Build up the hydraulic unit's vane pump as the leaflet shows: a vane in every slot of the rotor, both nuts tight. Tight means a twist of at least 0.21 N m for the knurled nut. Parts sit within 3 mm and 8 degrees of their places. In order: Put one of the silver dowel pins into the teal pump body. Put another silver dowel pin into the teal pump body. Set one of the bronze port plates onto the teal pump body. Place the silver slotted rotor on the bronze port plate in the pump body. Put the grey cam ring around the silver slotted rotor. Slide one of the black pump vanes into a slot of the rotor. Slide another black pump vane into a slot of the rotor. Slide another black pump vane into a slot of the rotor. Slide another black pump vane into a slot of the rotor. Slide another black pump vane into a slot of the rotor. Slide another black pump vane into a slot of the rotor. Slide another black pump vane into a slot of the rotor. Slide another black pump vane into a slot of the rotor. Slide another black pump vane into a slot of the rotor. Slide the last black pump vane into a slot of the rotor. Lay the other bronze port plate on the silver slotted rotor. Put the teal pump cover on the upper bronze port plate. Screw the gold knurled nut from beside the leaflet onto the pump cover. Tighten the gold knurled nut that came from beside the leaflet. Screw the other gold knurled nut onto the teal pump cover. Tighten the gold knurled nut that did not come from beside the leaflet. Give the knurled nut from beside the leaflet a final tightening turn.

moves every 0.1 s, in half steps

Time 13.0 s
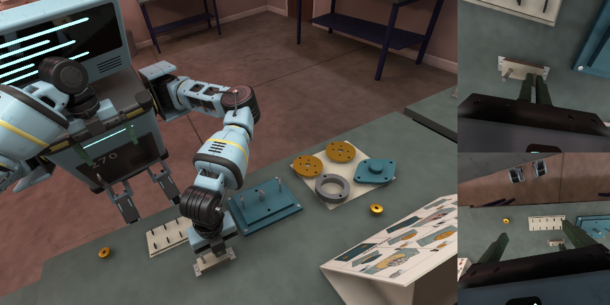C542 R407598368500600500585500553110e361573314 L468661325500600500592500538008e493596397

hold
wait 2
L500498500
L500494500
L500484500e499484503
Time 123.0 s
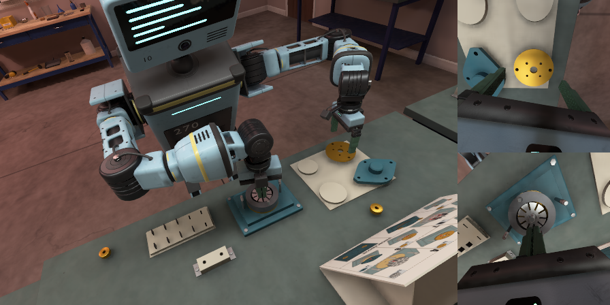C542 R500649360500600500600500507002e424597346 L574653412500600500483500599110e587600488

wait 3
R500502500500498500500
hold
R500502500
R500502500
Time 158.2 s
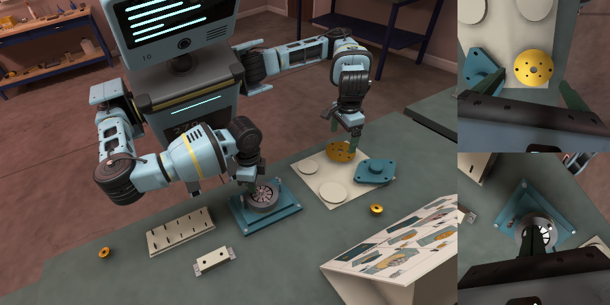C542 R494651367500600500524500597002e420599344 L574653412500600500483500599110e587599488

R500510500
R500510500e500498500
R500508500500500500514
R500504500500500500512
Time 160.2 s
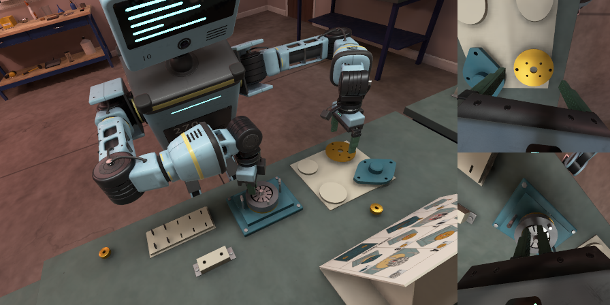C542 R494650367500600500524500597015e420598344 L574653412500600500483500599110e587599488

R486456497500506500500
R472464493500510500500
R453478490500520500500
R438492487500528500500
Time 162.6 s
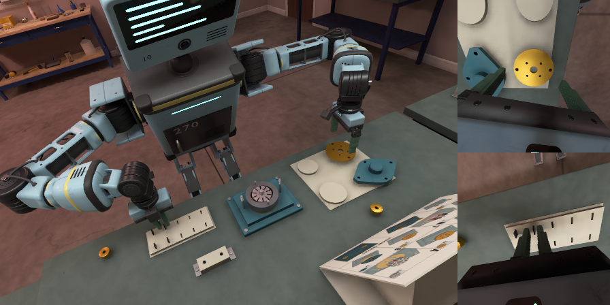C542 R422664352500600500593500538015e345605351 L574653412500600500483500599110e587599488

hold
R500502500
hold
hold
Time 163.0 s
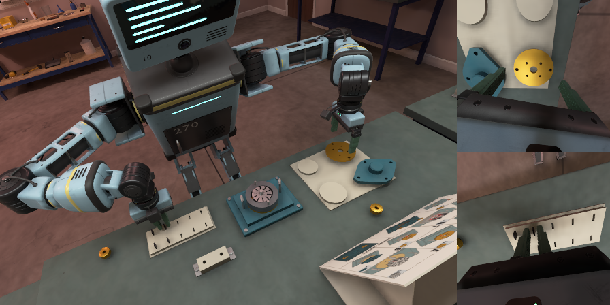C542 R422664352500600500593500538015e345606351 L574653412500600500483500599110e587599488

R500500500500500500494
hold
hold
hold
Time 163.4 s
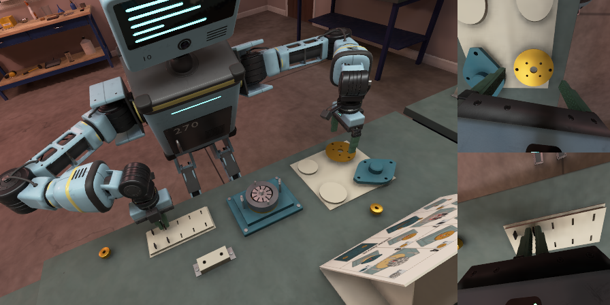C542 R422664352500600500593500538008e345606351 L574653412500600500483500599110e587599488

R500500500500500500492
hold
hold
hold
R500496500
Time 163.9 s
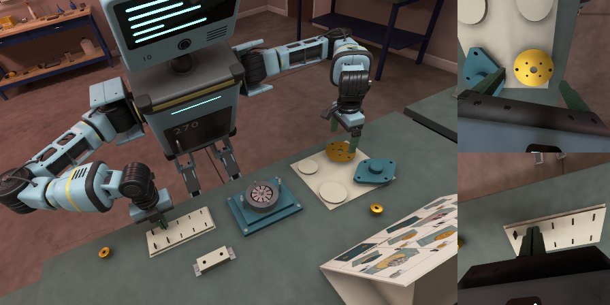C542 R422664352500600500593500538002e345606351 L574653412500600500483500599110e587599488

R500492500
R500482500
R501470502
R505454502
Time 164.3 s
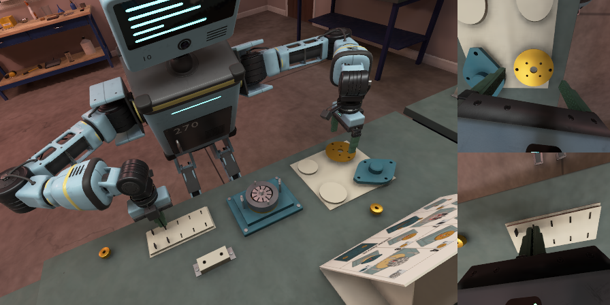C542 R422662352500600500593500538002e345604351 L574653412500600500483500599110e587599488

R514444503500498500500
R535446508501496502500e538470477
R556454513501494502500e565470467
R575464519500490500500e580476464
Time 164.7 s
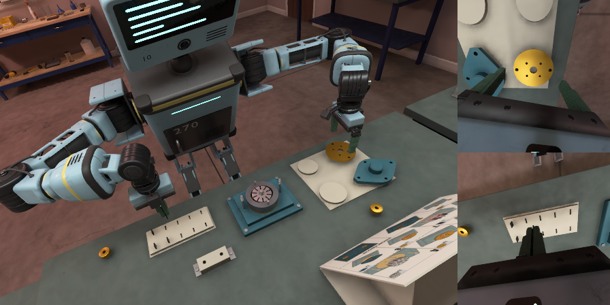C542 R427650353500600500592500540002e353598346 L574653412500600500483500599110e587599488

R588470523499488498500e594480465
R589474522500488500500
R591476521500490500500
R592476523499490498500
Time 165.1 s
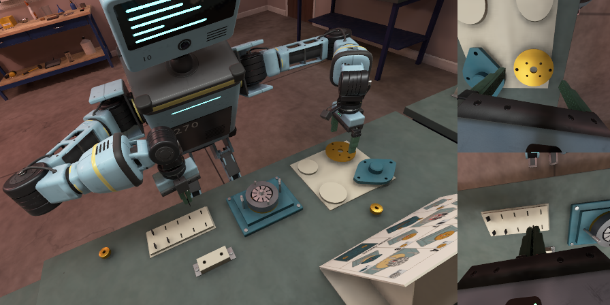C542 R448643358499600500588500548002e374595339 L574653412500600500483500599110e587599488

R592478523499488498500
R589484522500488500500e596480498
R589490522500490500500
R588496523499490498500
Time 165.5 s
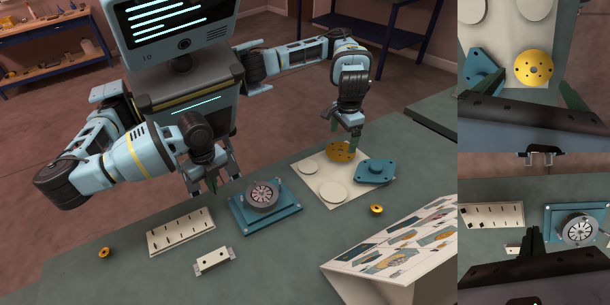C542 R466640363499600500584501554002e396591339 L574653412500600500483500599110e587599488

R586502524499490498500
R585502522499490498500
R584502520500488500500
R575506519500490500500
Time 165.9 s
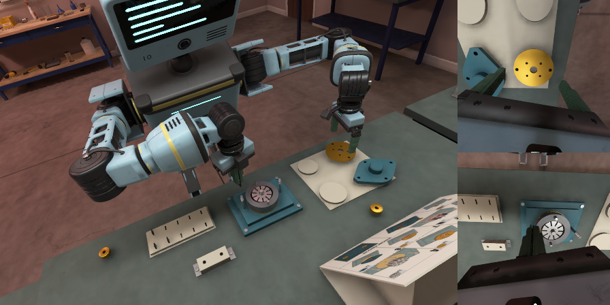C542 R484640367500600500580500560002e414591343 L574653412500600500483500599110e587599488

R561512516499492498500
R538522509
R518532504
R504534500
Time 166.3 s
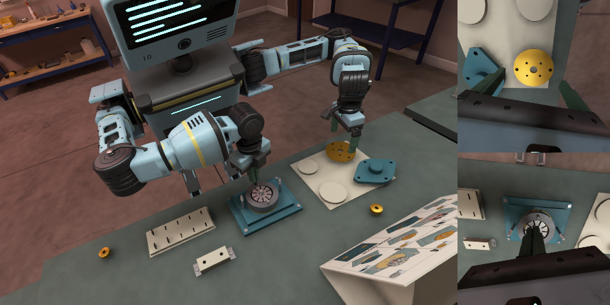C542 R496644370500600500577500564002e423594346 L574653412500600500483500599110e587599488

R500530500
R500522500
R500512500
hold
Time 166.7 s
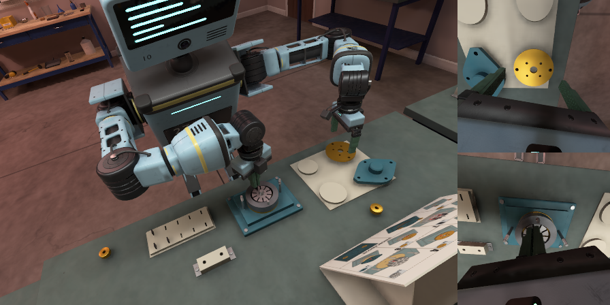C542 R496649370500600500577500564002e423597345 L574653412500600500483500599110e587599488

hold
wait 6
R500502500
R500504500
R500506500
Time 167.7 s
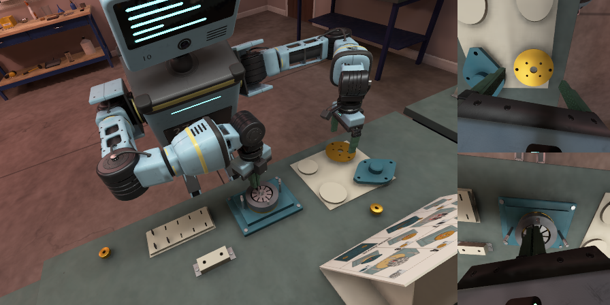C542 R496650370500600500577500564002e423597345 L574653412500600500483500599110e587599488

hold
R500504500
hold
R498502501
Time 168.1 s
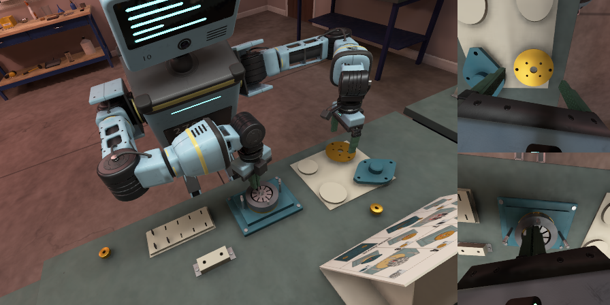C542 R496650370500600500577500564002e423597345 L574653412500600500483500599110e587599488

hold
hold
R500502500
hold
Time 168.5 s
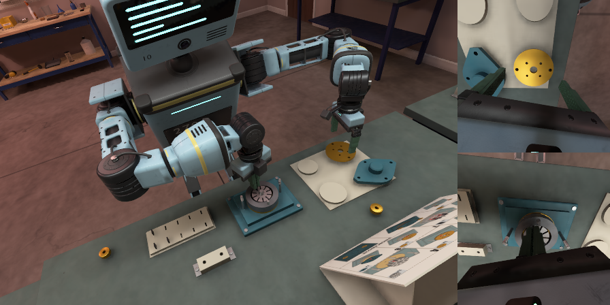C542 R496651370500600500577500564002e423597345 L574653412500600500483500599110e587599488

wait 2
R500502500
R500506500
R500508500
R500510500
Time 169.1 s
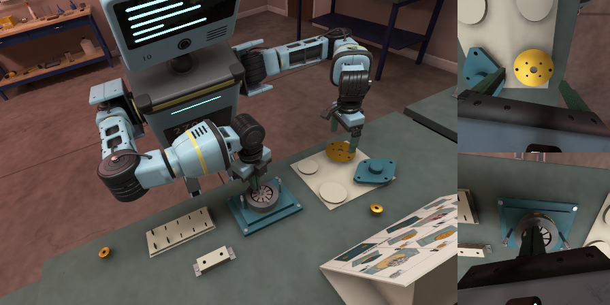C542 R496652370500600500577500564002e423598345 L574653412500600500483500599110e587599488

R500510500
R500508500500500500515
R500502500500500500512
R500500500
